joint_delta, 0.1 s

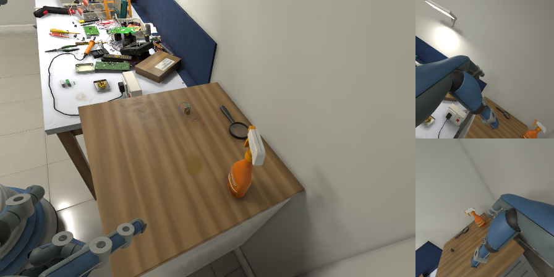R joints 142 29 -37 120 -57 68 87, 645 -547 228, 63 65 -42, 73 -68 5, 111, tips 26 -18 196, 27 168 197, 10 70 120, -19 64 107. L joints 144 17 37 142 21 78 30, 638 54 379, 68 -62 -38, -72 -65 -23, 154, tips 26 17 196, 37 -167 199, 7 -168 200, -22 -169 194. Torso joints 330. Camera 718 -730 591, 40 52 -75, 88 -45 15

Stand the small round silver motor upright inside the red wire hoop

R495482525514546487484486t500508502i499482503m500500500r500500501 L501501499500499499500500
